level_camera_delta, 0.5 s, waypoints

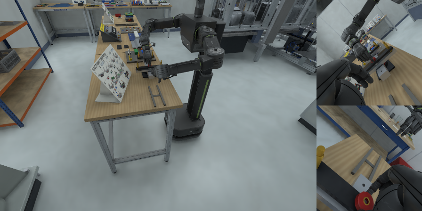R -62 584 1147, 2 100 -1, 24 -2 -97, 15, tips 13 21 104, 12 60 105, 5 37 58, -8 34 53, -18 34 48. L 10 525 848, -8 94 33, 23 34 -91, 52, tips 13 -7 105, 20 -71 106, 6 -72 105, -9 -34 55, -18 -33 50. Base. Camera 1595, 1 67 74, 100 -2 0

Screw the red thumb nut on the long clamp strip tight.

R501500500500500500503t484500500i515500500m500500499r500500500l500500500 L500500500500500500501t500500500i500500500m500500500r500500500l500500500
